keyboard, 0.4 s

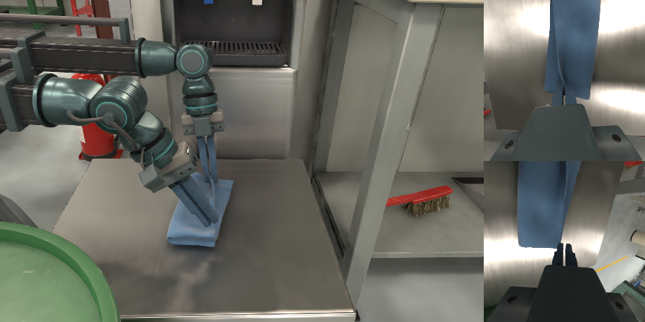R -44 420 504, 51 86 2, 86 -51 4, 4. L -52 446 670, 13 97 -22, -99 12 -6, 3. Camera 909, 2 52 85, 100 -3 0

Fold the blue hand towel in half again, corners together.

R> z3 L> r3 w1 k3 x3
